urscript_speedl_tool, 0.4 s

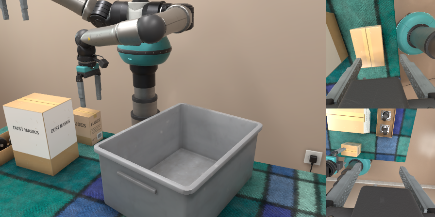R -505 77 1042, 0 100 0, -92 0 39, 80. L -276 385 1039, 0 100 -1, 45 1 89, 80. Camera 1284, 0 38 93, 100 1 0

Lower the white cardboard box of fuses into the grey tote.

speedl(in_tool([0.000, 0.000, 0.000, 0.00, 0.00, 0.00]), a=5) # right
rq_move(0) # right
speedl(in_tool([0.028, -0.053, 0.011, -0.04, -0.01, -0.01]), a=5) # left
rq_move(0) # left
